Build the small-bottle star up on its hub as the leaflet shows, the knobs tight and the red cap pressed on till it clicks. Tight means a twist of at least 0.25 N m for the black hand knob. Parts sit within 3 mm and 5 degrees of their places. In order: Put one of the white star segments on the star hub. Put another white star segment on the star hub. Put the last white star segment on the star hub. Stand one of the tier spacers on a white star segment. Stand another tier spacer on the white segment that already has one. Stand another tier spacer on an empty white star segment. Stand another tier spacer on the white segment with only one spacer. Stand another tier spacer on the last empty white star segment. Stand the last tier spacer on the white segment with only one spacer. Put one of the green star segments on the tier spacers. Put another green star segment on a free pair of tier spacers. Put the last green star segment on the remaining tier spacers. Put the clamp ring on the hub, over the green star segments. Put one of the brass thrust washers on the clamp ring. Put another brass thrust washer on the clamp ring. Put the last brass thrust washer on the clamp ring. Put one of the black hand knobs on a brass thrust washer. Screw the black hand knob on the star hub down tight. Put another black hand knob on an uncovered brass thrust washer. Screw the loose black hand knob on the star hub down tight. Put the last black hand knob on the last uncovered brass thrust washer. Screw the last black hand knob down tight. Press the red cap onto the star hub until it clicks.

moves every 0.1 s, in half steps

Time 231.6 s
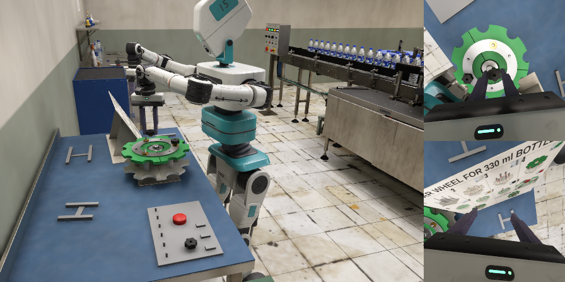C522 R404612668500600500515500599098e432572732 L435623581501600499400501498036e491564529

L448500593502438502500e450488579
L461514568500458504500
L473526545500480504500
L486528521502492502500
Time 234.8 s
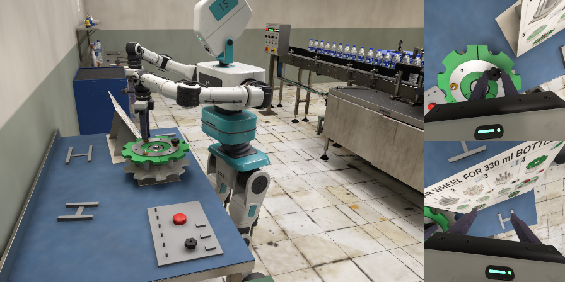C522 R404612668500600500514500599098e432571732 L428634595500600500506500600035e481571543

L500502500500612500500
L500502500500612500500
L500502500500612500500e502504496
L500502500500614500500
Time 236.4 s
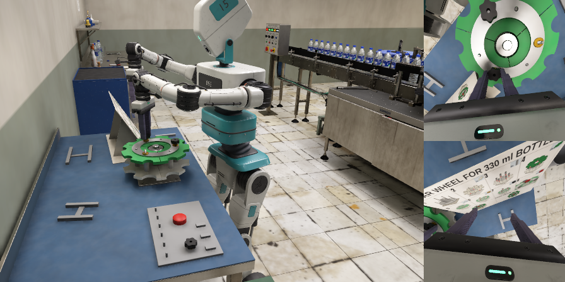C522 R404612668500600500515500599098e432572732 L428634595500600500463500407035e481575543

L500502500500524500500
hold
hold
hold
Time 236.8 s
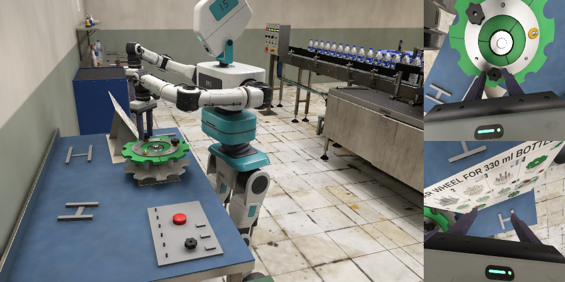C522 R404612668500600500515500599098e432572732 L428634595500600500453500412049e481575543

L500498500500492500500
L500498500500452500500e500494500
L500500500500408500500
L500500500500388500500
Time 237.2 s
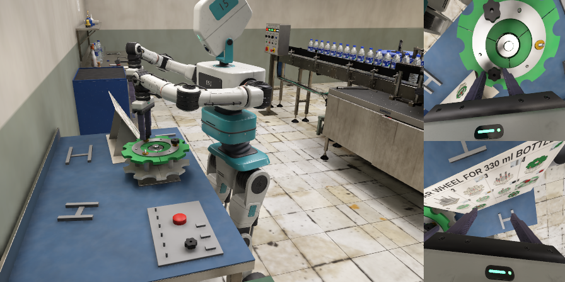C522 R404611668500600500514500599098e432571732 L428634595500600500487500401049e481574543

L500500500500384500500e502494498
L500500500500384500500
L500500500500384500500
L500500500500384500500e500496500
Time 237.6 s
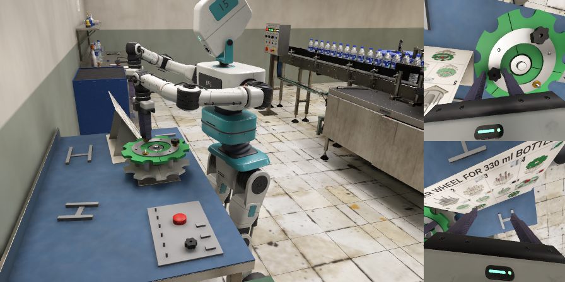C522 R404612668500600500515500599098e432572732 L428634595500600500567500426049e481574543

L500500500500384500500
L500500500500384500500
L500500500500384500500e502496498
L500500500500384500500
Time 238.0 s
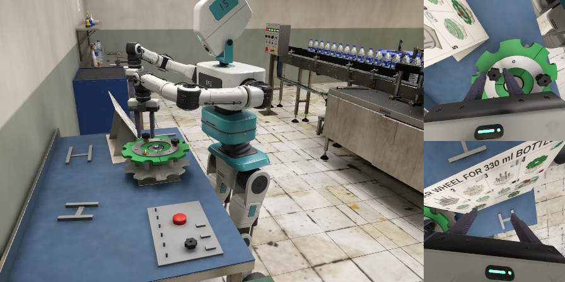C522 R404612668500600500515500599098e432571732 L428634595500600500600500504049e481573543

L500500500500384498500
L500500500500384498500e500494502
L500500500500384500500
L500500500500384500500
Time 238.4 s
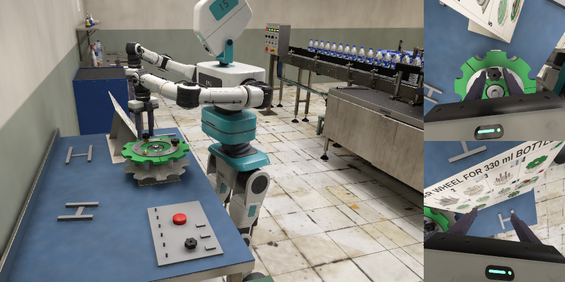C522 R404611668500600500515500599098e432571732 L428634595500600500561500579049e481572543

L500500500500384500500e502494498
L500500498500384500500
L500500500500384500500
L500500500500384500500e500492502
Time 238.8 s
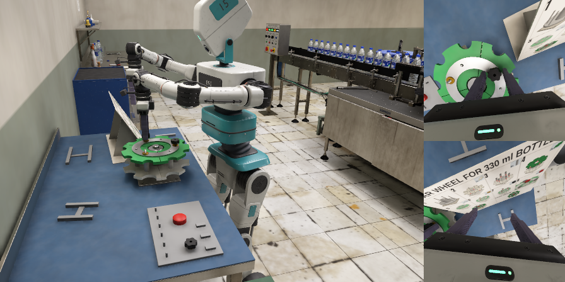C522 R404612668500600500515500599098e432571732 L428634595500600500478500598049e481571543

L500500500500386500500
L500500500500386500500
L500500500500384500500e502490500
L500500500500384500500
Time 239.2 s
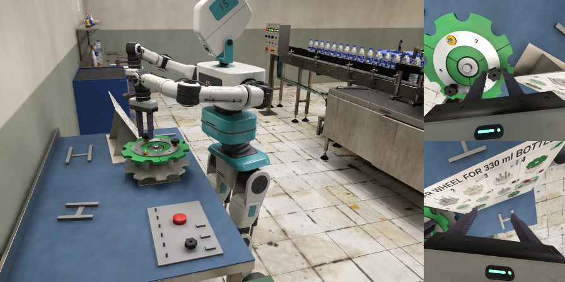C522 R404612668500600500515500599098e432571732 L428634595500600499411500546049e481569543

L500500500500392500460
L502500500502432500460
L500500500500476500460
L500500500500496500460
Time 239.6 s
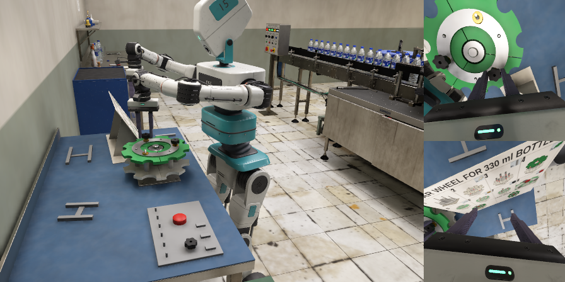C522 R404612668500600500515500599098e432571732 L428634595500600500400500496038e481569543

hold
hold
L500500500500550500500
L500500500500598500500e500502500
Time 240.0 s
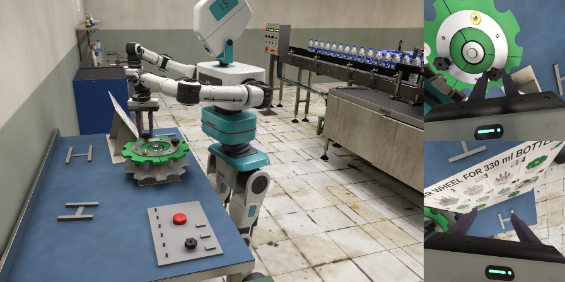C522 R404612668500600500515500599098e432571732 L428634595500600500400500510038e481569543

L500500500500616500500
L500500500500616500500
L500500500500616500500e500506498
L500500500500616500500
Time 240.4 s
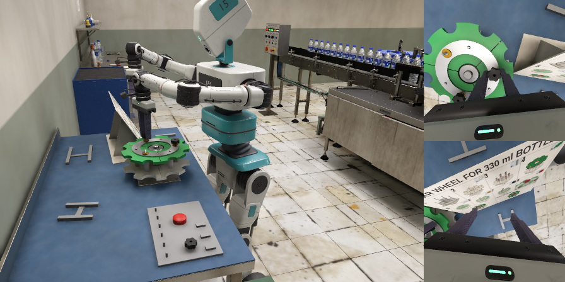C522 R404611668500600500515500599098e432571732 L427634595500600500443500582038e481570543

L502500500500616500500
L502500500500616500500e502504496
L502500500500616500500
L502500500500616500500
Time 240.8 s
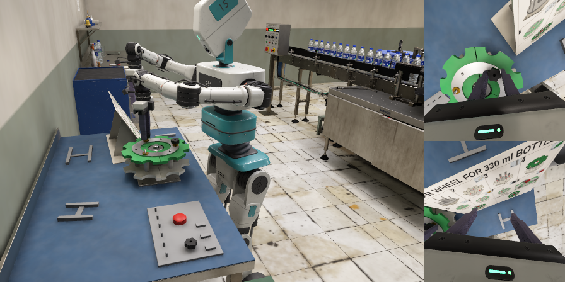C522 R404612668500600500515500599098e432572732 L427634595500600500527500596038e481572543

L502500500500616500500e498502502
L502500500500616500500
L502500500500616500500
L500500498500618500500e498502502
